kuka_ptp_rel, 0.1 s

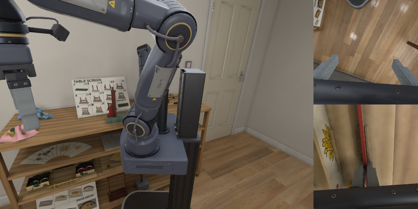R joints 79 32 -32 93 32 43 -150, -21 -647 39, 1 -2 -100, -44 90 -2, 5. L joints -16 -15 -33 84 -28 101 21, 258 458 416, 0 0 -100, -71 71 0, 110. Torso joints 590. Base. Camera 12 732 544, -1 -93 -36, -100 0 3

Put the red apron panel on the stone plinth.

R: PTP_REL {A1 -0.06, A2 -0.12, A3 -0.01, A4 0.19, A5 -0.03, A6 -0.09, A7 0.00}
R: GRIP(0.2)
